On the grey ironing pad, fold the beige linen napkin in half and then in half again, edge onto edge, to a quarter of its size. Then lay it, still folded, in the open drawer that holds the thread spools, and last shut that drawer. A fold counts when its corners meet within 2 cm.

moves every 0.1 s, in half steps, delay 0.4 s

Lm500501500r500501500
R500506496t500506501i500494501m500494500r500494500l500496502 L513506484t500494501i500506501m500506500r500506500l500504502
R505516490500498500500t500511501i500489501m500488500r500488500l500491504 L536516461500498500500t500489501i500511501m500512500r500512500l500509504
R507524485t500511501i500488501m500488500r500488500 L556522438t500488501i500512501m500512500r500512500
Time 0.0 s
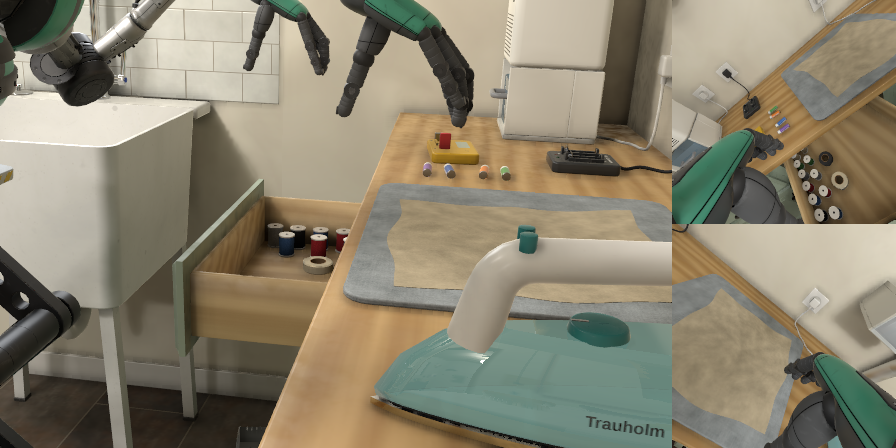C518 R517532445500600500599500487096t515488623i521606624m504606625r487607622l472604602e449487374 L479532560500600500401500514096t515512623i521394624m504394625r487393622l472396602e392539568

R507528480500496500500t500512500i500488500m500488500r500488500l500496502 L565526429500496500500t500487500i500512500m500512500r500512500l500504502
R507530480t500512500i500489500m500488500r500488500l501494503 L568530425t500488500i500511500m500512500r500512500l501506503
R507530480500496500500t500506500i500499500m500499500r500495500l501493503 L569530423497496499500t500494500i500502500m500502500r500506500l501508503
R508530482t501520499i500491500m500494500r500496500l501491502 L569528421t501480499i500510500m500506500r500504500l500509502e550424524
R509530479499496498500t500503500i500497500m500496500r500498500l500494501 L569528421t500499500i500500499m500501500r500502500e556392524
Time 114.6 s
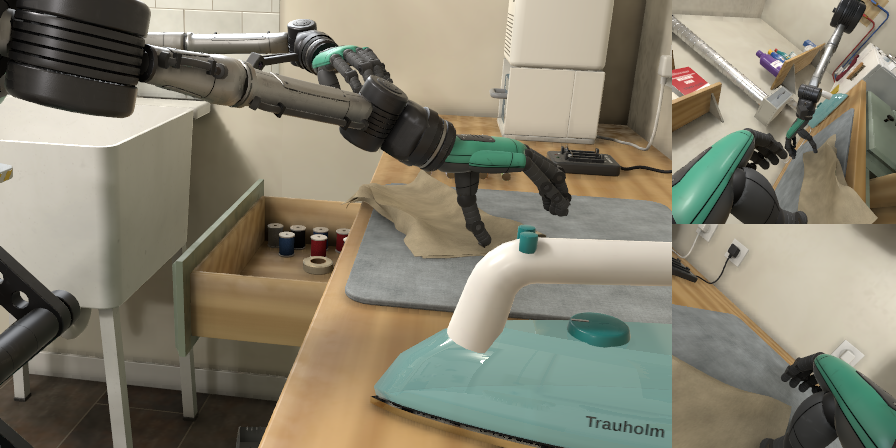C518 R555565462545589508588454516073t515503624i521591626m504591625r488591622l473592608e452514396 L509544529543575450479563575068t515494624i521412625m504412625r488411621l472410609e403527573

hold
hold
hold
L501532497500498500500e501522491
L505566496e503538484
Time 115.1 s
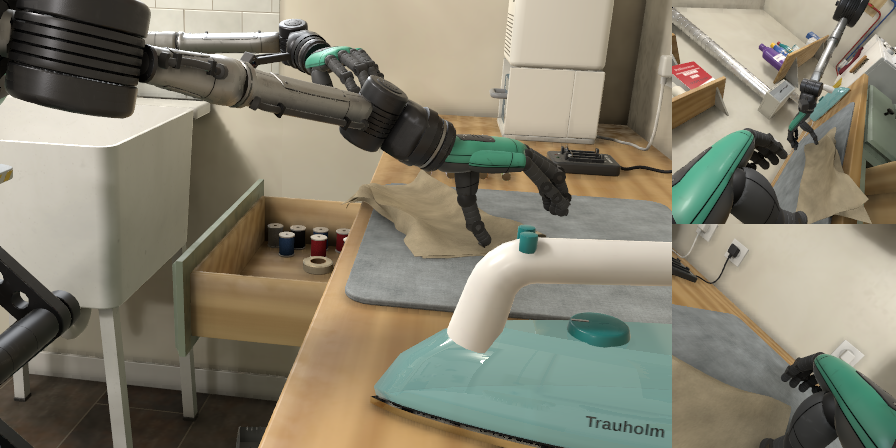C518 R555565462545589508588454516073t515503624i521591626m504591625r488591622l473592608e452514396 L508545534545576452475562575068t515494624i521412625m504412625r488411621l472410609e400527573

L505584492e506538483
L507580489
L507570485
Rt500498500 L506560481
L504548483
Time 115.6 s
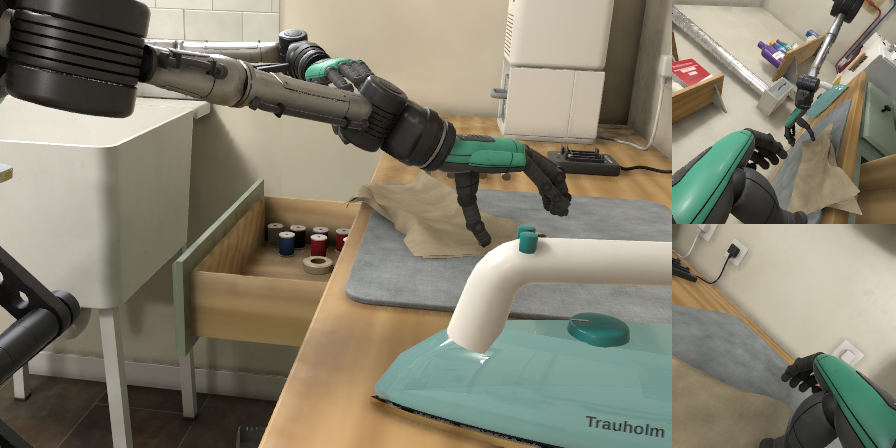C518 R555565462545589508588454516073t515503624i521591626m504591625r488591622l473592608e452514396 L508552534545576453474562574068t515494624i521412625m504412625r488411621l472410609e400530572

L503536486
L502518493
hold
L500500500
hold
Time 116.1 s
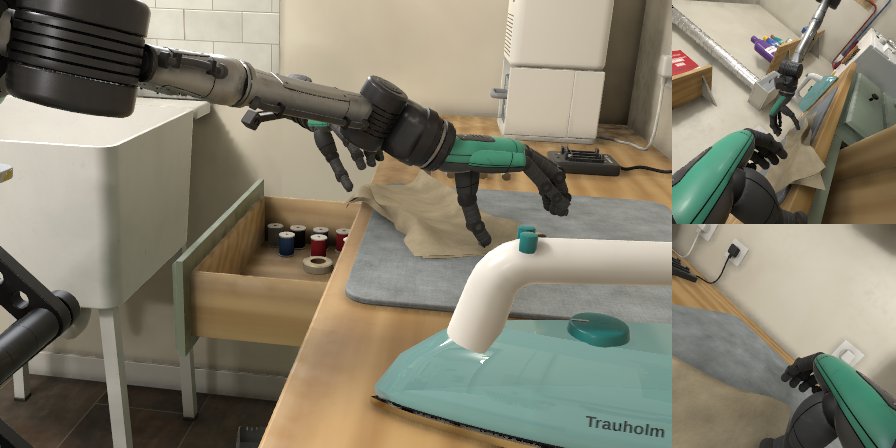C518 R555565462545589508588454516073t515503624i521591626m504591625r488591622l473592608e452514396 L510569531545576453475562574068t515494624i521412625m504412625r488411621l472410609e402538568

L501500497t500503500i500497500m500498500r500497500l500498499
L503500486t500507500i500493500m500493500r500493500l500494498e503496503
L505502474m500494500r500494500
L507500467
L506500466
L506500464
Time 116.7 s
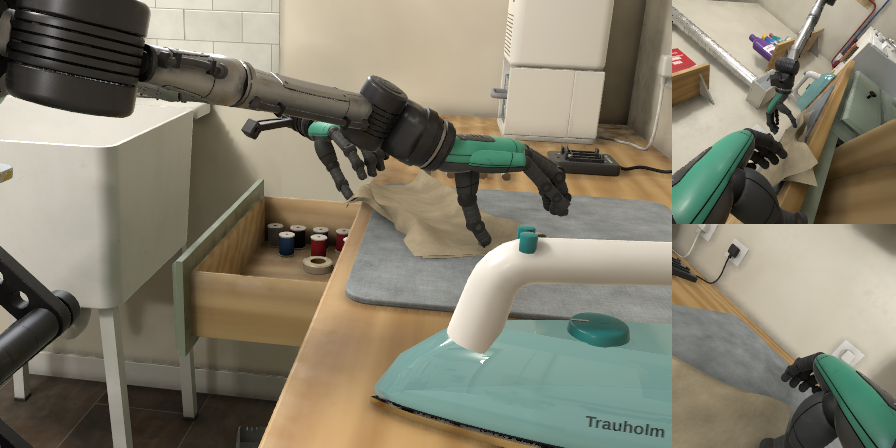C518 R555565462545589508588454516073t515503624i521591626m504591625r488591622l473592608e452514396 L510572529545576453474562574071t515496624i521410625m504410625r488409621l472409608e402539567

L504502466
L504500464
L502498465
L500498466e503498501
L499496468e503496503
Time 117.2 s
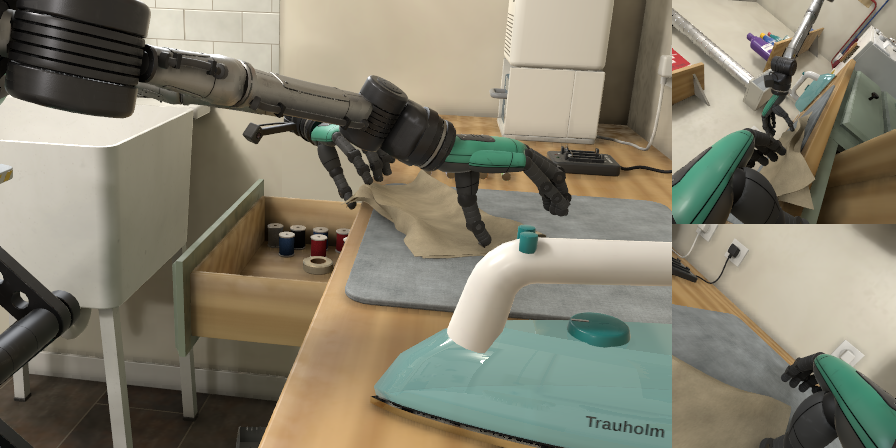C518 R555565462545589508588454516073t515503624i521591626m504591625r488591622l473592608e452514396 L511572522545576453474562575081t515501624i521405625m504405625r488405621l472404607e404540566

L498488473
L500478478
L502470489
L502466495
Rt500497500 L501468497
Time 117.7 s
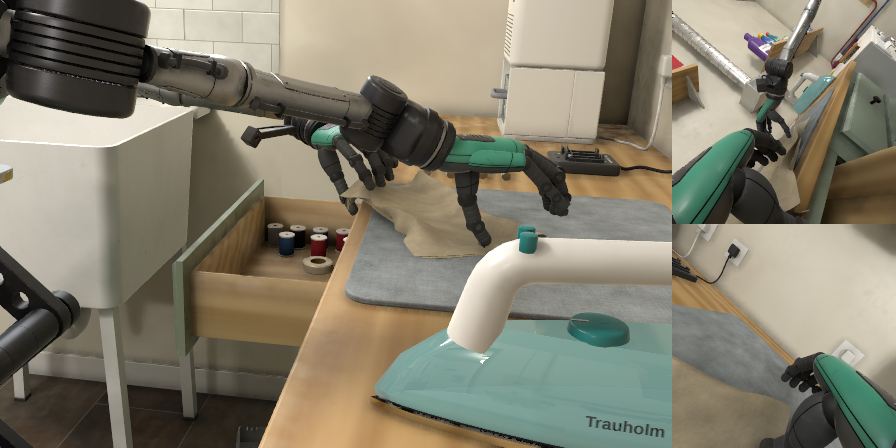C518 R555565462545589508588454516072t515503624i521591626m504591625r488591622l473592608e452514396 L512572512545576453474561575081t515501624i521405625m504405625r488405621l472404607e405540566

L501472497
L502482499
hold
hold
hold
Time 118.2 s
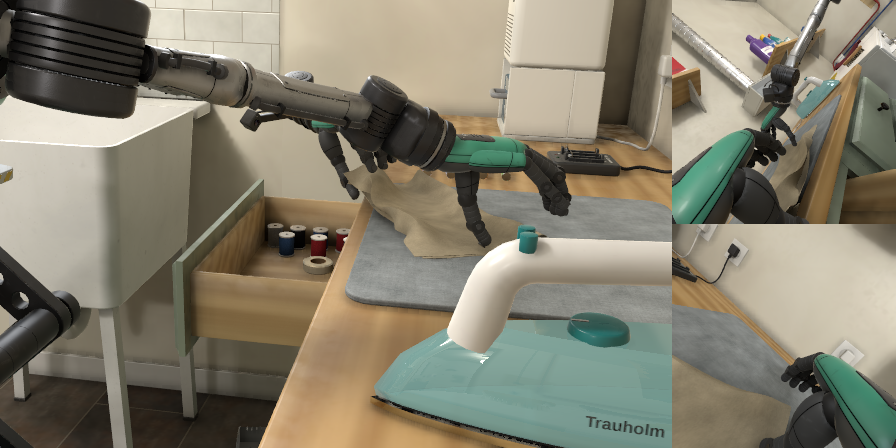C518 R555565462545589508588454516073t515503625i521591626m504591625r488591622l473592608e452514396 L512564510545576453474561575081t515501624i521405625m504405625r488405621l472404607e405538568

L501498502494500500500
L502496506487500499500
L502494510482498496500e490526485
L498494511479498495500e489530481
L496494512477498496500e488532479
Rt500497499 L497496510474498495500e491536476
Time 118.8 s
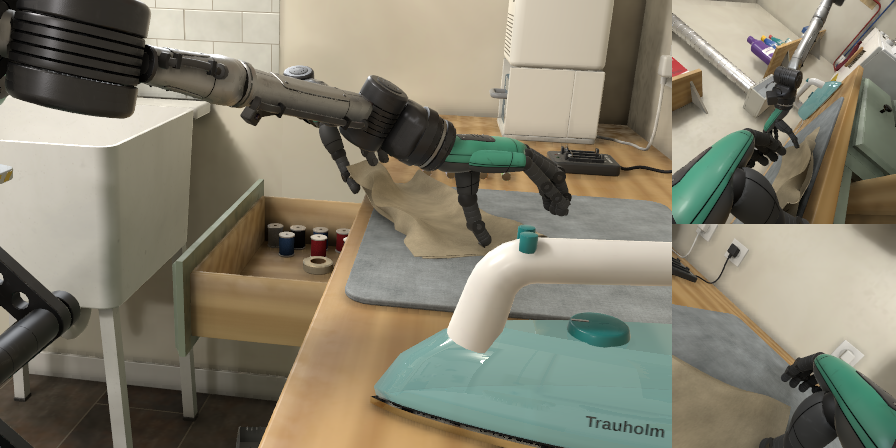C518 R555565462545589508588454516073t515503625i521591626m504591625r488591622l473592608e452514396 L512562510545575452474563574081t515501624i521405625m504405625r488405621l472404607e405537568

L500496511476498494500e492542469
L500496511479500495500e495544463
L499496509482500498500e497534469
L498498505487500499500e497520480
L499498503493498498500
